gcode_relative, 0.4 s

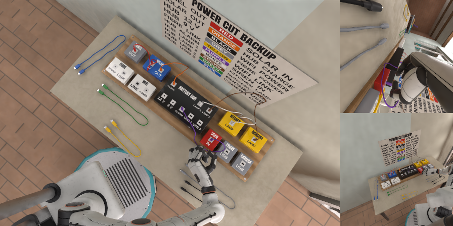R 688 -46 83, 81 46 -36, -49 87 1, 8, tips 24 46 154, 25 88 157, 9 61 105, -14 57 93, -30 55 85. Base. Camera 529 49 1277, 7 13 -99, 86 -51 0

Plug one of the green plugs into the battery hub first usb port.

G91 G1 X-8.7 Y-3.8 Z4.1 A0.0 B0.0 C0.0 S7.6
